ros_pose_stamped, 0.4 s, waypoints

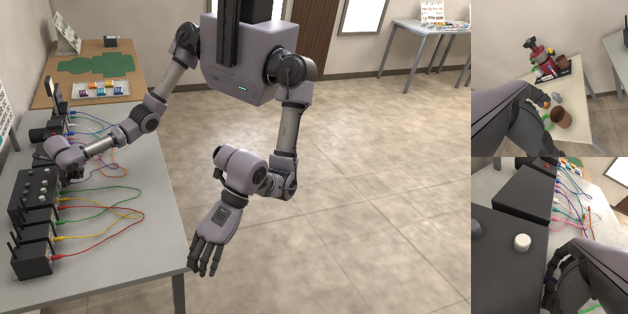R 527 -431 33, 27 7 -96, -75 -61 -26, 0, tips 15 35 108, 22 54 110, 5 45 62, -12 43 56, -28 40 51. L 520 322 262, 0 0 -100, -100 0 0, 96, tips 15 12 123, 26 -106 124, 5 -106 125, -16 -106 122, -40 -102 103. Base. Camera 906 663 897, -66 -49 -57, -63 77 6
right_pose: {position: {x: 0.5269, y: -0.4307, z: 0.0331}, orientation: {x: -0.891, y: 0.431, z: -0.108, w: 0.092}}
right_gripper: {position: 0.0000}
right_thumb: {thumb_x: 0.0148, thumb_y: 0.0354, thumb_z: 0.1077}
right_index: {index_x: 0.0215, index_y: 0.0545, index_z: 0.1097}
right_middle: {middle_x: 0.0050, middle_y: 0.0453, middle_z: 0.0624}
right_ring: {ring_x: -0.0118, ring_y: 0.0433, ring_z: 0.0559}
right_little: {little_x: -0.0278, little_y: 0.0404, little_z: 0.0506}
left_pose: {position: {x: 0.5202, y: 0.3222, z: 0.2625}, orientation: {x: 0.707, y: -0.707, z: 0.000, w: 0.000}}
left_gripper: {position: 0.0960}
left_thumb: {thumb_x: 0.0151, thumb_y: 0.0120, thumb_z: 0.1231}
left_index: {index_x: 0.0259, index_y: -0.1055, index_z: 0.1244}
left_middle: {middle_x: 0.0050, middle_y: -0.1063, middle_z: 0.1253}
left_ring: {ring_x: -0.0161, ring_y: -0.1063, ring_z: 0.1217}
left_little: {little_x: -0.0397, little_y: -0.1021, little_z: 0.1031}
base: {forward: 0.0000, left: 0.0000, turn_left: 0.000}

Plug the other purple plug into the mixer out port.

right_pose: {position: {x: 0.5320, y: -0.4340, z: 0.0352}, orientation: {x: -0.891, y: 0.430, z: -0.111, w: 0.093}}
right_thumb: {thumb_x: 0.0201, thumb_y: 0.0529, thumb_z: 0.0986}
right_index: {index_x: 0.0205, index_y: 0.0373, index_z: 0.0975}
right_middle: {middle_x: 0.0050, middle_y: 0.0453, middle_z: 0.0623}
right_ring: {ring_x: -0.0118, ring_y: 0.0432, ring_z: 0.0560}
right_little: {little_x: -0.0276, little_y: 0.0405, little_z: 0.0505}
left_pose: {position: {x: 0.5212, y: 0.3217, z: 0.2628}, orientation: {x: 0.707, y: -0.707, z: 0.000, w: 0.000}}
left_thumb: {thumb_x: 0.0150, thumb_y: 0.0120, thumb_z: 0.1231}
left_index: {index_x: 0.0259, index_y: -0.1054, index_z: 0.1244}
left_middle: {middle_x: 0.0050, middle_y: -0.1062, middle_z: 0.1253}
left_little: {little_x: -0.0397, little_y: -0.1020, little_z: 0.1032}
base: {forward: -0.0001, left: -0.0001, turn_left: 0.000}
